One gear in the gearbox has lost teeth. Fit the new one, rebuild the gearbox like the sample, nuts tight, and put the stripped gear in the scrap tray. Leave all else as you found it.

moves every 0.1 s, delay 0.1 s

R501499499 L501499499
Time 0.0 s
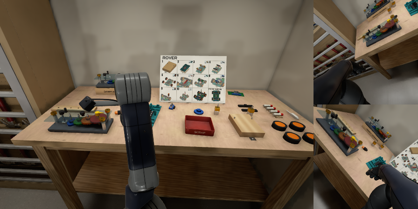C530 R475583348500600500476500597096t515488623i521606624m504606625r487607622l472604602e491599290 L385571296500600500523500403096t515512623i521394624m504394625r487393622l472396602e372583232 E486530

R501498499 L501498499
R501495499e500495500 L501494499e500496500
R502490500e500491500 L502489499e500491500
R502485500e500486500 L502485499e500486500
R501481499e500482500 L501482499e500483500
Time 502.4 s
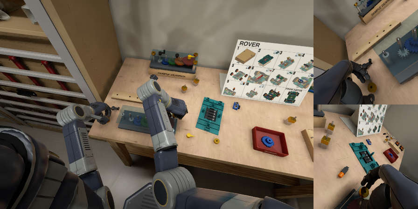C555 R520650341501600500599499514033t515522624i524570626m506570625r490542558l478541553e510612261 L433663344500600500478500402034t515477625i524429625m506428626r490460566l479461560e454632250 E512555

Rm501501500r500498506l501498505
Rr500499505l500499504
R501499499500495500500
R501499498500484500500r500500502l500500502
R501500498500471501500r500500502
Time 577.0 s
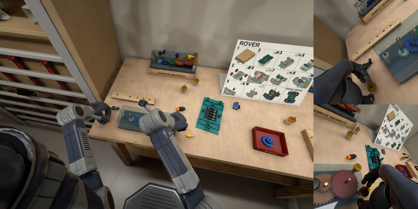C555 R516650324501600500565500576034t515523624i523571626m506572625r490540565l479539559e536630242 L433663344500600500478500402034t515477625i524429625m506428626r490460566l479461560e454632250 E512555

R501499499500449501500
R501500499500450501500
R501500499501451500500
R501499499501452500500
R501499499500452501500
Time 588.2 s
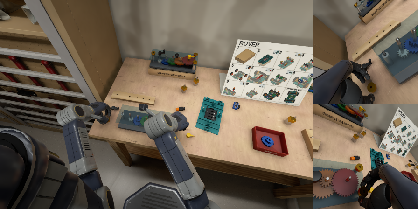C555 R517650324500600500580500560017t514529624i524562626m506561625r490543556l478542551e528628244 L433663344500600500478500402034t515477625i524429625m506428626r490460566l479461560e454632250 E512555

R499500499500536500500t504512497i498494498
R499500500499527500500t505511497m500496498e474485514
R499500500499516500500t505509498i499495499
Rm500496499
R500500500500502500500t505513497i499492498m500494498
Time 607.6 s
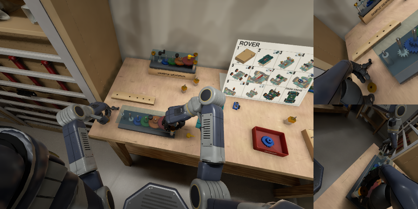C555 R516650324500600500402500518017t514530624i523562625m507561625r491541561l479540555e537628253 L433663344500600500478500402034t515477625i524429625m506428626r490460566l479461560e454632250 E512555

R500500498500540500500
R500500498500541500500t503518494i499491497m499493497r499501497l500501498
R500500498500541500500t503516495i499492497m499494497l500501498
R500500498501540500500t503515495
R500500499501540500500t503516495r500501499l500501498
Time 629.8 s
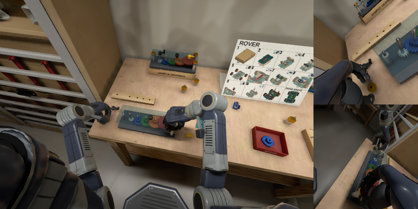C555 R516650324500600500402500521012t515532625i524559626m506559625r490541564l478540557e539629252 L433663344500600500478500402034t515477625i524429625m506428626r490460566l479461560e454632250 E512555

R500501499500507499500i499499499m500500499
R500501499500513500500m500498500
R500501499500519500500i499497500m500497500
R500501499500519500500
R501501499501515500500i499499500m500499500
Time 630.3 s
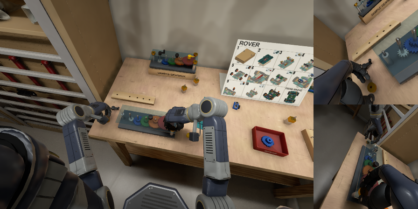C555 R516650324500600500411500546012t514531625i524558626m506558626r490541564l478540558e541630246 L433663344500600500478500402034t515477625i524429625m506428626r490460566l478461560e454632250 E512555

R501501499501509500500t501503499m500501499
Rt501504499i499496499m501498499
R500501499500501500500
hold
R501501499t501503499i499499499m500501500
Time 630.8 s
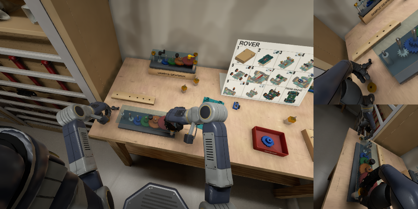C555 R516650324500600501415500553011t514531625i524557626m507558625r490541564l478540558e542631243 L433663344500600500478500402034t515477625i524429625m506428626r490460566l479461560e454632250 E512555

R501501499500503500500t501504499i499498499m500498499
R501501499500508500500
R500501500500513500500
R500501500500518500500m500497500
R501501499500519500500m500498500
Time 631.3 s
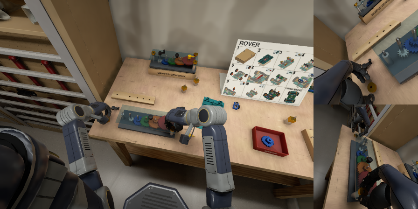C555 R516650324500600500427500569012t515531625i524558626m506558625r490541564l478540558e544632240 L433663344500600500478500402034t515477625i524429625m506428626r490460566l479461560e454632250 E512555

R501501499500515500500
R500501499500509500500
R500501499
Rt500503499i499499499m500501499
Rt500504499i499497499m500498499
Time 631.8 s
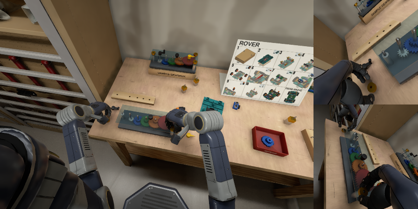C555 R516650324500600500438500579012t515531625i524558626m506558626r490541564l478540558e546632237 L433663344500600500478500402034t515477625i524429625m506428626r490460566l479461560e454632250 E512555

hold
R501501499500503500500
R501501499500508500500
R500501499500514500500
R500502499500519500500
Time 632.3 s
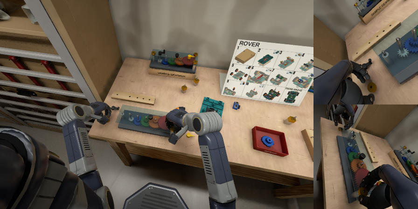C555 R516650324500600500448500586012t515531624i525558626m506558626r490541564l478540558e548632235 L433663344500600500478500402034t515477625i524429625m506428626r490460566l478461560e454632250 E512555

R501502498500518500500
R500502499500515500500t501503500i499499500m501501500
R500501499500509500500t501504499i499497499m500498499
hold
R500502499500501500500t501503499i499499499m500499499
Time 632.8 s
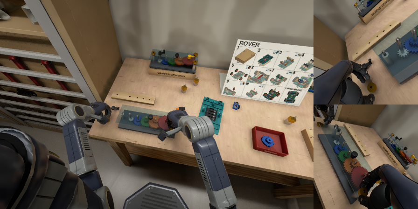C555 R516650324500600500469500595012t515532624i525558626m506559625r490541564l478540558e549632234 L433663344500600500478500402034t515477625i524429625m506428626r490460566l478461560e454632250 E512555

hold
Rt501504500i499497500m501497500
R500501499500503500500
R500501499500508500500
R500502499500513499500
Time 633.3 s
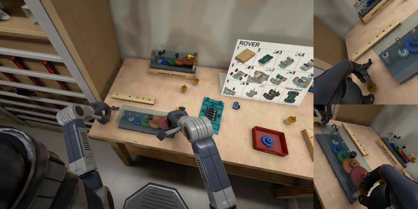C555 R516650324500600501475499597012t514531625i525558626m506558626r490541564l478540558e549632233 L433663344500600500478500402034t515477625i524429625m506428626r490460566l478461560e454632250 E512555

R500502499500518499500
R500502499500519500500t501504499
R500502499500515500500t501503499i499501499m500502499
R500502499499509500500t501505499i499497499m500497499
hold
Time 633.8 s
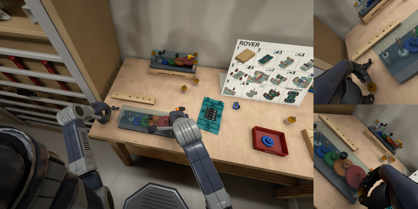C555 R516650324500600500503500600013t514531625i525559626m506559626r490541564l478540558e549632234 L433663344500600500478500402034t515477625i524429625m506428626r490460566l478461560e454632250 E512555

Rt502503499i499498499m500499499
R500502499500500500500
Rt501504499m500499499
Ri499499500
R500501499500503500500i499496500m501497500
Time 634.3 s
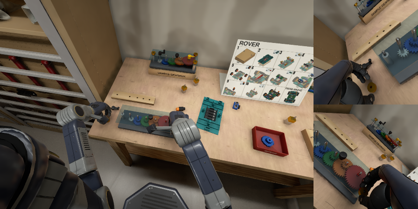C555 R516650324500600501504499600012t514532624i525558625m506559625r490541564l478540558e549632234 L433663344500600500478500402034t515477625i524429625m506428626r490460566l478461560e454632250 E512555

R501501499500508500500
R500501499500513500500t501503499i499498499m501499499e491499502
R500502499499519500500t501504499i499497499m500497499
R500502499499519499500
R500501499500515499500
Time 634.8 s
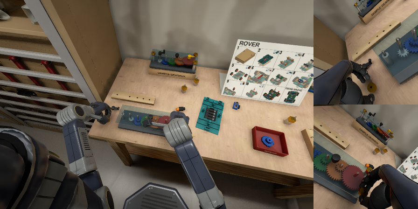C555 R516650324500600500530500595012t513531624i525558626m506559626r490541564l478540558e544632236 L433663344500600500478500402034t515477625i524429625m506428626r490460566l478461560e454632250 E512555

R500502499500509500500
Rt502503499i499499499m500500499
Rt501504499i499497499m500497499
Rt501503500i499499500m500500499
Rt501505500i499497500m501497500
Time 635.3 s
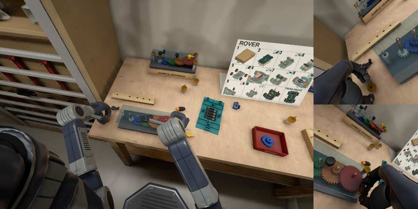C555 R516650324500600501537499593011t514532624i525558626m506559626r490541564l478540558e543632237 L433663344500600500478500402034t515477625i524429625m506428626r490460566l478461560e454632250 E512555

R500501499500503500500t501503500i499499500m501500500
R500502499500508500500t501504499i499497499m500497499
R500502499499513500500t501503499i499501499m500501499
R500502499499519500500i499499499m500499499
R500502500500519500500t502504499m501498499
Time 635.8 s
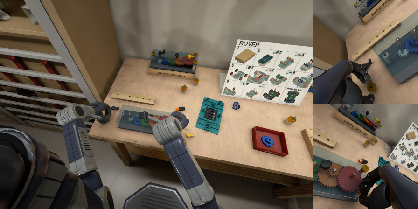C555 R516650324500600500555500583013t513531624i525559626m506561625r490541564l478540558e538631239 L433663344500600500478500402034t515477625i524429625m506428626r490460566l478461560e454632250 E512555

R500502500500515500500t502503500
R501501499500509500500t503505500i499496500m500495500
hold
Ri499498499m500498499
R500502499t502502499
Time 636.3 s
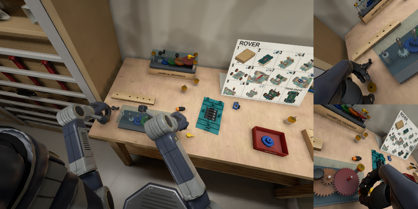C555 R516650324500600501567499575011t514532625i525557626m506559626r490541564l478540558e535630241 L433663344500600500478500402034t515477625i524429625m506428626r490460566l479461560e454632250 E512555

Rt502504499i499497499m500496499
R501502499500504500500
R501502499500508500500
R500502499499513500500
R500502499499519500500
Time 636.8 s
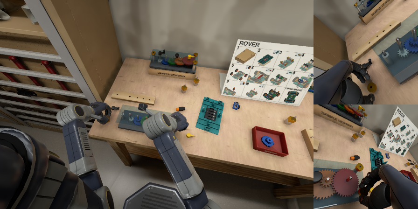C555 R516650324500600500575500566011t514532625i525557626m506559627r490541564l478540558e532629242 L433663344500600500478500402034t515477625i524429625m506428626r490460566l478461560e454632250 E512555

R500502499500519500500t502502499i498501499m501501498
R501502499500515500500t502505499i498497499m501496498
R501502499500510500500
hold
hold
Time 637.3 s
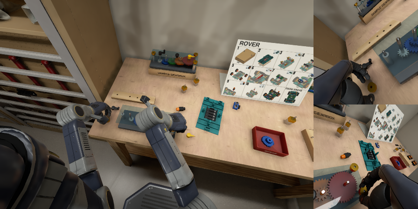C555 R516650324500600501588500547011t513532625i525558626m506559626r490541564l478540558e527627246 L433663344500600500478500402034t515477625i524429625m506428626r490460566l478461560e454632250 E512555

hold
R501502499500505500500
R501502499500510500500m500496499
R500501499499516500500
R501501500499520500500
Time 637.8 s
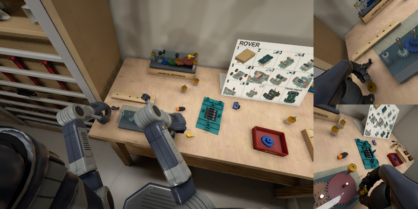C555 R517650324500600500594500533012t513532625i525558626m506560626r491541564l478540558e524625248 L433663344500600500478500402034t515477625i524429625m506428626r490460566l478461560e454632250 E512555

R501501500500518500500t502502499i498498499m500498499
R501502499500513500500i496501499m502497498
R501502498500507500500
hold
hold
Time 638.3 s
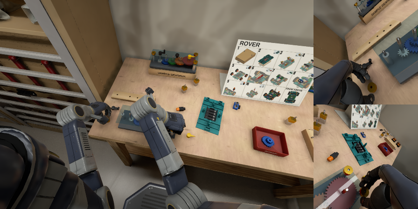C555 R516650324501600500599499515020t509529624i526562626m506566626r491541564l478540558e519622251 L434663344500600500478500402034t515477625i524429625m506428626r491460566l478461560e454632250 E512555

Rt506508499i497496499m500493498
Rt506511498i498494498m499493498r499500499l501500499
Rt505507499i499498499m499496499r499500500
Rt505500499i500503499m500502499r500500501l501500501
Rt505495500i500507499m500506499r500500503
R501501499t504494500i500507500m500507499
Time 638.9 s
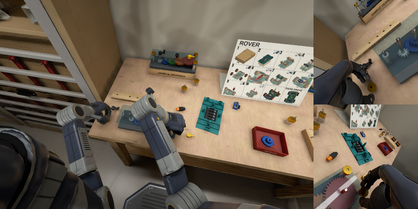C555 R517650324501600500599499514024t513527624i524566625m507567625r490540565l478539559e519622251 L433663344500600500478500402034t515477625i524429625m506428626r491460566l478461560e454632250 E512555

Rl501500501
Rm500502500
Rt501497500
hold
hold
Rt501497500
Rt501497501
hold
Rt501497501
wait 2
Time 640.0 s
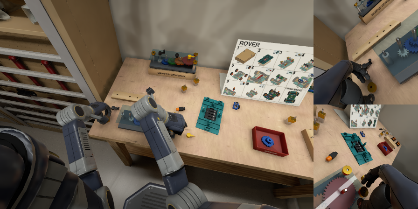C555 R517650324501600500599500514033t515523624i524571626m506572625r490540566l478539560e519622251 L433663344500600500478500402034t515477625i524429625m506428626r491460566l478461560e454632250 E512555

R500498499500498500500t501496501e496499497
R500496499500496500500
R500493500501495500500t501498500e497499495
R500490500501493500500t500502499
R501490500500491500500
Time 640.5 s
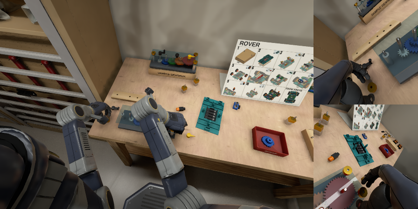C555 R516648324500600500598500522036t516520625i524571626m506572625r490540566l479539560e518622249 L433663344500600500478500402034t515477625i524429625m506428626r490460566l479461560e454632250 E512555

R502493500500489500500t499502500
R502496502500486500500t499501500
R502498504500484500500
R502498504501484500500
R502499504501484500500
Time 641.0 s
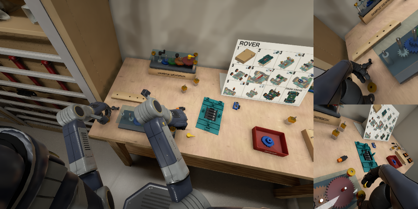C555 R517646326500600500588500547034t515522624i524571626m506572625r490540566l479539560e523625247 L433663344500600500478500402034t515477625i524429625m506428626r490460566l479461560e454632250 E512555

R502499505500484500500
R502498505500484500500
R502499505500484500500
R502499505500484500500
R502499504500484500500e507503494
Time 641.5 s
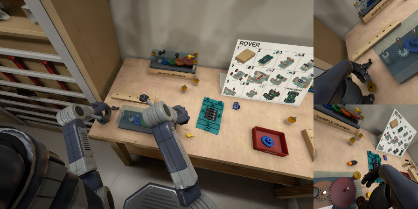C555 R518645329501600500569500572034t515522624i524571626m506572625r490540566l479539560e529627245 L433663344500600500478500402034t515477625i524429625m506428626r490460566l479461560e454632250 E512555

R502499505501484501500
R502500505501484501500
R502499504500484500500
R502499504500484500500
R502499505500484500500
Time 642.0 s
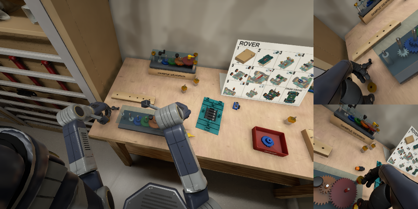C555 R518645333500600500543500590034t515522624i524571626m506572625r490540566l479539560e533629243 L433663344500600500478500402034t515477625i524429625m506428626r490460566l479461560e454632250 E512555

R503499505500484500500
R502500504501484500500
R502499504501484500500
R501499504500484501500
R502499505500484501500
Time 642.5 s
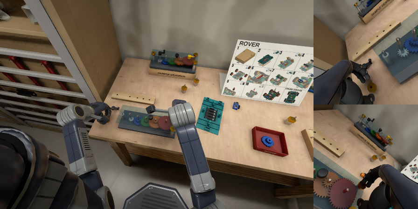C555 R519645336500600500513500599034t515522624i524571626m506572625r490540566l479539560e536630243 L433663344500600500478500402034t515477625i524429625m506428626r490460566l479461560e454632250 E512555

R502499505500484500500
R502499505500484500500
R502499505501484500500
R501501504500484500500
R501502504500484500500
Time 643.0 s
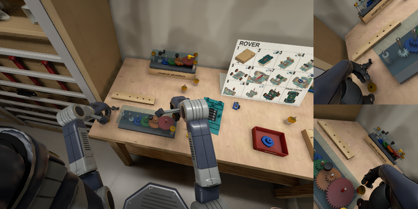C555 R519645339501600500482500598034t515522624i524571626m506572625r490540566l479539560e537630246 L433663344500600500478500402034t515477625i524429625m506428626r490460566l479461560e454632250 E512555

R501502504500484500500
R501502503500484501500
R501503503500486501500
R501504502500488500500
R501505500500493500500
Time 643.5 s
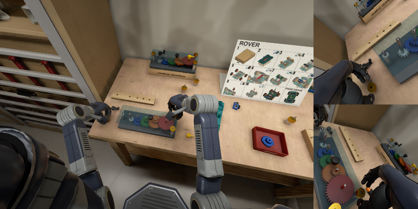C555 R520647341500600500455500589034t515522624i524571626m506572625r490540566l479539560e537629250 L433663344500600500478500402034t515477625i524429625m506428626r490460566l479461560e454632250 E512555

R501506499
R500507499
R500506499
R501504499
R501503499
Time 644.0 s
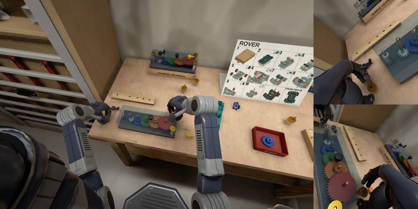C555 R520650342500600500453500588034t515522624i524571626m506572625r490540566l479539560e538629249 L433663344500600500478500402034t515477625i524429625m506428626r490460566l479461560e454632250 E512555

hold
hold
Rt500508500i500494500m500492500
Rt500510500m500489500
Rt500505500i500493500m500495500
Rt500506500i500494500m500496500
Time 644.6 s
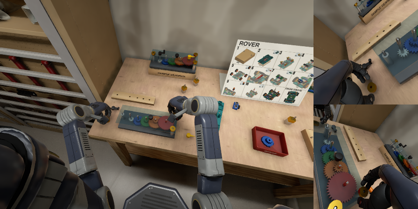C555 R520651342500600500453500588022t515527625i524565626m507564626r490540566l478539560e538629249 L433663344500600500478500402034t515477625i524429625m506428626r491460566l478461560e454632250 E512555

R500501499500502500500t501508498i499495499m500496499r500500499
R500501499500507500500t502524492i498489496m499488495r500500497l501500498
R501501499500513500500t505538483i497481492m499481491
R501501499501519500500t506542481i497479492m499479490r500500497l501501497
R501501499501520500500r500500497
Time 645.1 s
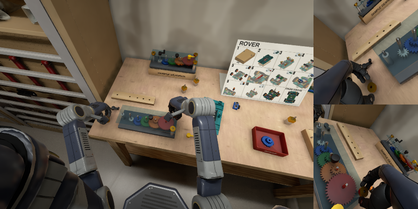C555 R520651342500600500470500596019t513528624i525561625m509563626r490540564l478540558e538630247 L433663344500600500478500402034t515477625i524429625m506428626r491460566l478461560e454632250 E512555

R500501499500515500500i496482493r500500497l501501498
R499501499500510500500t507539483i495483493m494480491r500500497l501500498
Rt508533488i496487495m494482493l500500498
Rt508525492i497491497m495486495r499500497l500501498
Rt509519495i498494498m497488496r499500497l500501498
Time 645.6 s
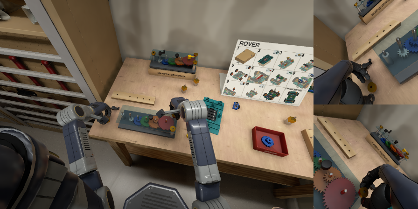C555 R520651342500600501486499599009t508534623i524557624m508560625r490540560l478541554e538630245 L433663344500600500478500402034t515477625i524429625m506428626r490460566l478461560e454632250 E512555

Rt507510498i498497500m498494498r500501497l501501498
Rt503504499i499497499m500501500r500500499l501500500
Rt499499500i500498499m501505501r500500502l500499502
Rt498497500i500499498m501506501l500499502
Rt500496500i500502499m501507501r500500502
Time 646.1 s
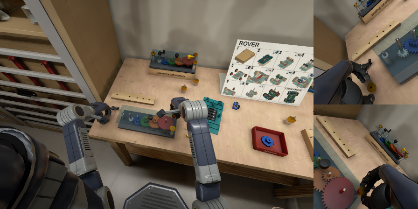C555 R520651342500600500486500599011t508533623i525559624m506559624r490540559l478540554e538630245 L433663344500600500478500402034t515477625i524429625m506428626r490460566l479461560e454632250 E512555

Rt502493501i500507501m501508501r500500502l500500501
Rt505490501i499509501m500509500r500500504l501499503
Rt506494501i499507501m500506500r500500505l501499504
Ri499505500
hold
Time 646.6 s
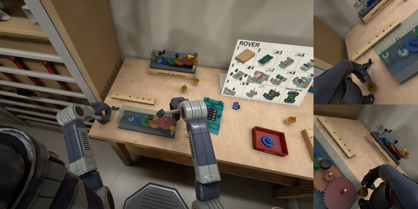C555 R520651342500600500486500599030t512524624i524569625m507570625r490540565l478539559e538630245 L433663344500600500478500402034t515477625i524429625m506428626r491460566l478461560e454632250 E512555

Rt503499500m499501500r500500501l501500501
hold
Rt504499500
Rt503499501
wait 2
R500498499
R500496498
R500492499
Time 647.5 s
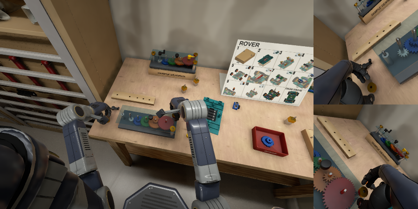C555 R520650342500600500486500599033t516523625i524570625m506571625r490540566l479539559e537630246 L433663344500600500478500402034t515477625i524429625m506428626r490460566l478461560e454632250 E512555

R501490499t499501499
R502489498500501500500
R504489496500502500500
R509490492500505500500t499500500
R515492487500508500500
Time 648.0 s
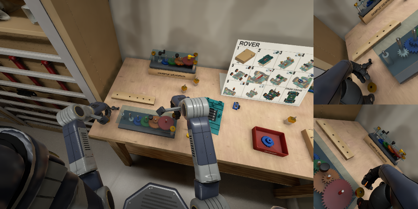C555 R521645340500600500488500599032t516524624i524570625m506571625r490540566l479539559e537630246 L433663344500600500478500402034t515477625i524429625m506428626r490460566l478461560e454632250 E512555

R519497481500510500500
R520502476500511500500
R520505474500512500500
R519506475500511500500
R517509479500510500500
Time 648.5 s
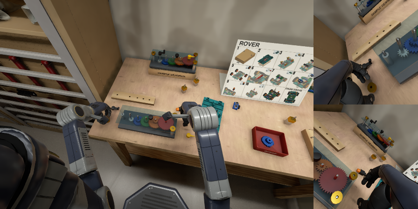C555 R531645329500600501509499600032t515523624i524570625m506571625r490540566l479539559e547632235 L433663344500600500478500402034t515477625i524429625m506428626r490460566l478461560e454632250 E512555

R514512483500508500500
R509516489499505500500
R505519494499503500500
R502518497500502500500
R501516499
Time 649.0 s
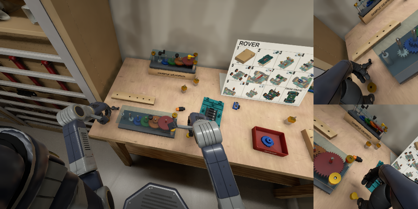C555 R537654323500600500521500598032t515523624i524570625m506571625r490540566l479539559e555632227 L433663344500600500478500402034t515477625i524429625m506428626r490460566l478461560e454632250 E512555

R500515499
R501514499
R501510499
R500507499
R500504499
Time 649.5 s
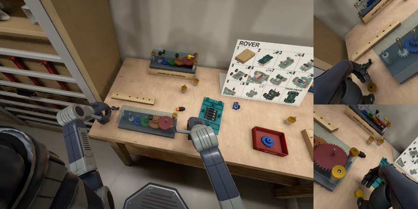C555 R537661323500600500521500598032t515523624i524570625m506571625r490540566l479539559e558632225 L433663344500600500478500402034t515477625i524429625m506428626r490460566l478461560e454632250 E512555

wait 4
R500499499
hold
hold
R500500499
R500502499
R500504499
